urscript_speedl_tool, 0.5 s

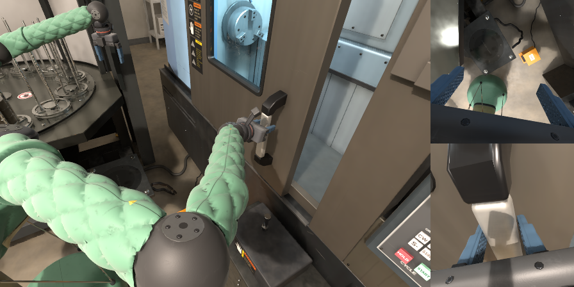R 199 522 730, 71 26 65, 68 0 -74, 45. L -521 434 1168, 0 100 0, 96 0 -27, 110. Camera 1580, 0 64 76, 100 0 0

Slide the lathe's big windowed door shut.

speedl(in_tool([-0.011, 0.189, -0.041, 0.00, 0.00, 0.00]), a=5) # right
rq_move(176) # right
speedl(in_tool([-0.002, 0.004, -0.001, 0.00, 0.00, 0.00]), a=5) # left
rq_move(0) # left
